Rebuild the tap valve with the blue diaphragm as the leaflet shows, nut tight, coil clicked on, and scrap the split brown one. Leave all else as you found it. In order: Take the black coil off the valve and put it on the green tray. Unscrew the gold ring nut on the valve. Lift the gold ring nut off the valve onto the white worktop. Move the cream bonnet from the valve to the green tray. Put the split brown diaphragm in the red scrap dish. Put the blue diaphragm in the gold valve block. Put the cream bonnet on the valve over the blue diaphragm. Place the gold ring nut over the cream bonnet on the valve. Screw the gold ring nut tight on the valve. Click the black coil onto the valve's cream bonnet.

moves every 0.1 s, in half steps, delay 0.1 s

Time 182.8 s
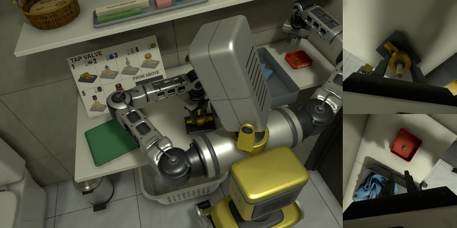C549 R616698506505599516582505443026e637657430 L502719428500600500581500559055e437657397

L499504498500612500500
L499502498500612500500
L499502498500612500500e500502500
L499502498500612500500
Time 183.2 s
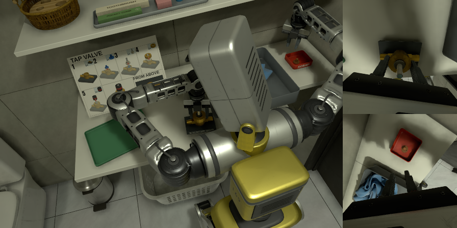C549 R616698506505599516582505443026e637657430 L502719428500600500596500470055e436659398

L497502499501612502500
L497502499501612502500
L497502499501612502500e500502500
L497502499501612502500
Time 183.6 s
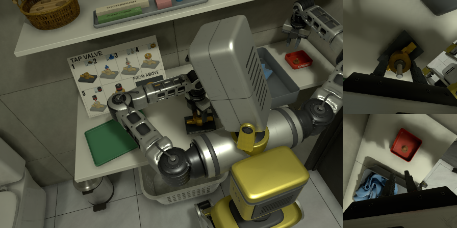C549 R616698506505599516582505444026e637657430 L502719428501600500543500410055e436660398

L497502499501612502500
L496502500501612502500e500502500
L496502500501612502500
L496502500501610502500
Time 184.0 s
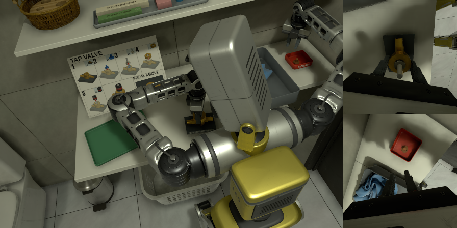C549 R616698506505599516582505444026e637657430 L502719427501600500472500404055e436660398

L497502502501610502500e500498500
L497502502501612502500
L497502502503612501500
L497502502502612499500
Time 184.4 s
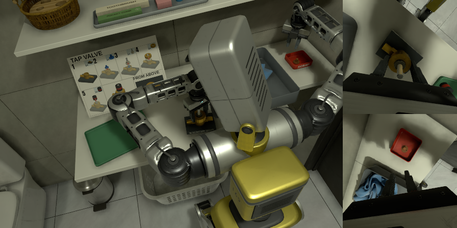C549 R616698506505599516582505443026e637657430 L502719427500600500406500465055e436661398

L497502502500612500500e496500498
L498502501500604500500
L499502503500564500500
L499502503500524500500
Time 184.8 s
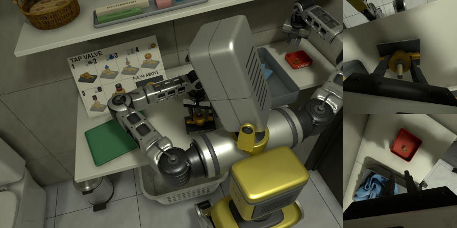C549 R616698506505599516582505444026e637657430 L502719427500600500408500540055e436661398

hold
hold
L499500503500498500514
L499498503500492500511
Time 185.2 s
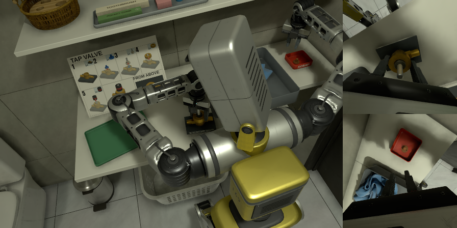C549 R616698506505599516582505444026e637657430 L502719427500600500410500544055e436661398

L500498500500454500500
L500500500500412500500
L498502501500392500500e503494501
L499500503500390500500
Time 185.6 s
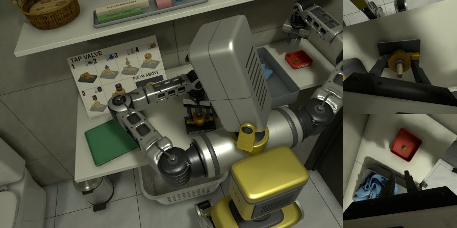C549 R616698506505599516582505443026e637657430 L502719428500600500401500512066e436662398

L500498500500390500500
L500500500500390500500
L500502500500390500500e500494500
L500500500500388500500
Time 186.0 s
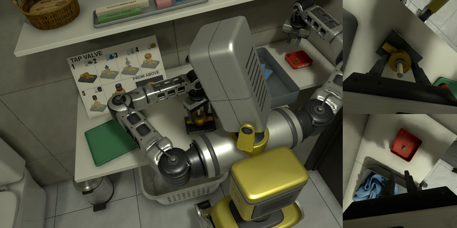C549 R616698506505599516582505443026e637657430 L502719428500600500424500435066e436661398

L502500499500388500500
L500502500500390500500
L500500500500390500500e500496500
L500498500500390500500
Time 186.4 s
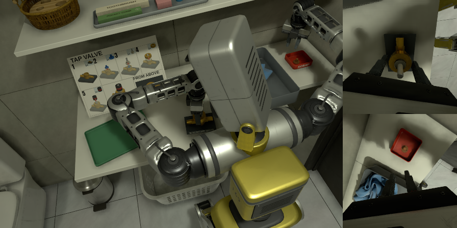C549 R616698506505599516582505443026e637657430 L502719428500600500496500400066e436660398

L500500500500390500500e503492501
L500502500500388500500
L500500500500388500500
L499498498500390500500
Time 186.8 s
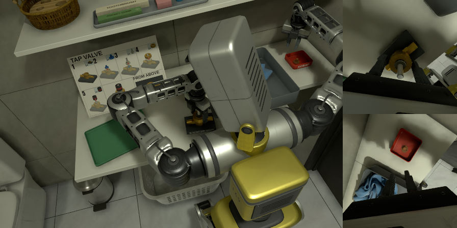C549 R616698506505599516582505443026e637658430 L502719428500600500571500430066e437659398

L499500498499390498500e499492498
L500500500499390498500
L500500500500390500500
L500502500500388500500
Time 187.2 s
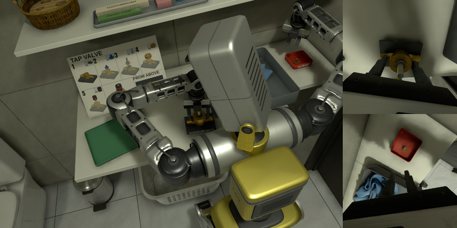C549 R616698506505599516582505444026e637657430 L502719428500600500599500514066e436658397

L500500500500388500500e503492501
L501500502500390500500
L501500502500390500500
L500500500500396500460
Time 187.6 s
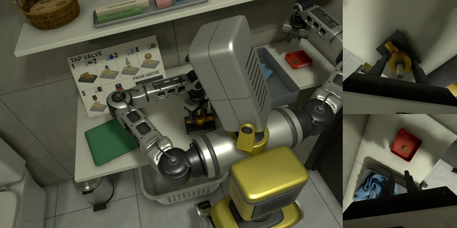C549 R616698506505599516582505444026e637657430 L502719428500600500565500576066e437657398

L499498498500434500460
L500498500502476499460
L500498500502498499490
L500498500500508500490
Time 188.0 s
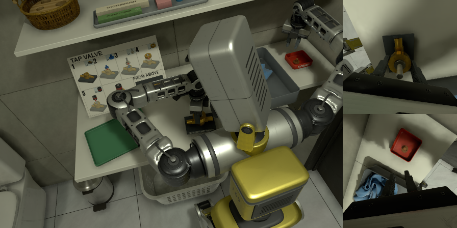C549 R616698506505599516582505443026e637657430 L502719428500600500520500598056e437657397

L500498500500546500490e500496500
L500498500502588499500
L500498500500608500500
L500498500500610500500e500502500
